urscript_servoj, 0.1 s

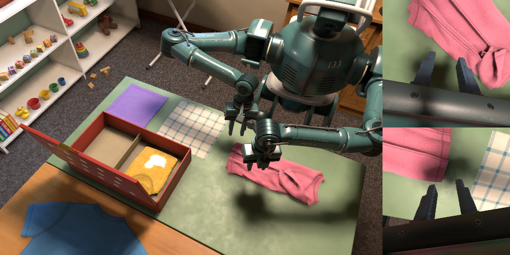R joints 109 55 -104 138 -92 82 60, 339 -179 80, 18 0 -98, 38 -92 7, 32. L joints 93 -1 -85 69 95 -97 -83, 464 -71 98, -7 0 -100, -44 90 3, 36. Torso joints 284. Base. Camera 993 -67 946, -56 -25 -79, -40 92 -1
servoj([1.8998, 0.9570, -1.8138, 2.4048, -1.6074, 1.4242, 1.0422]) # right
rq_move(181) # right
servoj([1.6162, -0.0193, -1.4779, 1.2049, 1.6504, -1.6946, -1.4447]) # left
rq_move(172) # left
set_torso([0.284])
set_base([0.000, 0.000, 0.0000])

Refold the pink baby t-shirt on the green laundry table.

servoj([1.8855, 0.9494, -1.8149, 2.4166, -1.6364, 1.4176, 1.1726]) # right
servoj([1.6034, -0.0873, -1.4801, 1.1283, 1.6362, -1.6890, -1.5775]) # left
